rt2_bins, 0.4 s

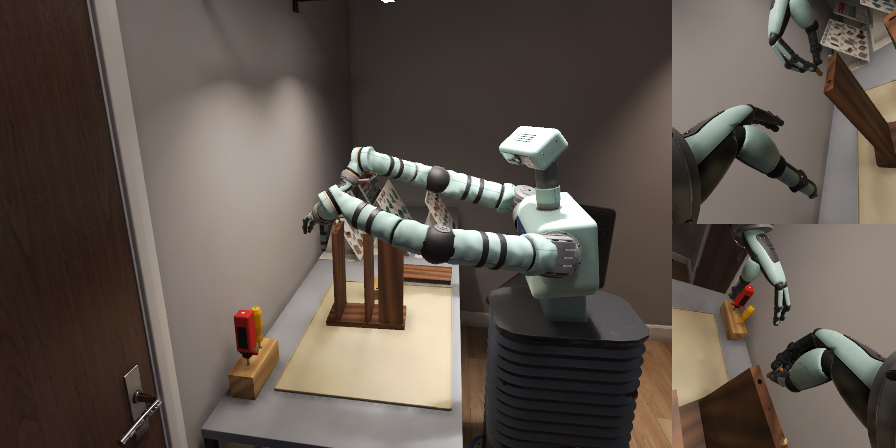R 676 13 379, 6 5 -100, 82 57 8, 0, tips 13 33 104, 20 45 105, 6 47 104. L 708 146 350, 18 -20 -96, -64 72 -27, 81, tips 13 10 103, 17 -89 104, 4 -90 105. Base. Camera 356 1437 821, 21 -93 -31, -98 -21 -4

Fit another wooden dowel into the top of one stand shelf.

0 128 127 121 128 128 128 254 128 128 128 128 128 128 128 128 128 128 127 128 128 128 128 1 128 128 128 128 128 128 128 128 128 128 128 128
